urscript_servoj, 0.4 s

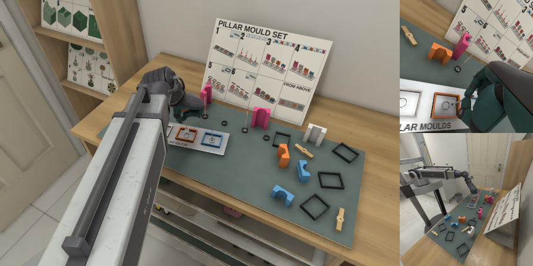R joints -40 85 57 -21 -61 45, 550 366 105, -10 1 -99, 99 3 -10, 0, tips 17 39 104, 20 53 103, 6 33 76, -8 30 69, -17 31 61. Torso joints 708. Base. Camera 158 -107 710, 46 49 -74, 70 -71 -3
servoj([-0.6960, 1.4906, 0.057, -0.3622, -1.0664, 0.7848])
rq_move(255)
set_thumb([0.017, 0.039, 0.104])
set_index([0.020, 0.053, 0.103])
set_middle([0.006, 0.033, 0.076])
set_ring([-0.008, 0.030, 0.069])
set_little([-0.017, 0.031, 0.061])
set_torso([0.708])
set_base([0.000, 0.000, 0.0000])

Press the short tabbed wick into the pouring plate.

servoj([-0.6969, 1.4871, 0.057, -0.3580, -1.0631, 0.7849])
set_thumb([0.018, 0.042, 0.102])
set_index([0.020, 0.050, 0.101])
set_middle([0.006, 0.033, 0.077])
set_ring([-0.009, 0.030, 0.069])
set_little([-0.017, 0.032, 0.063])
set_base([0.000, 0.000, 0.0001])
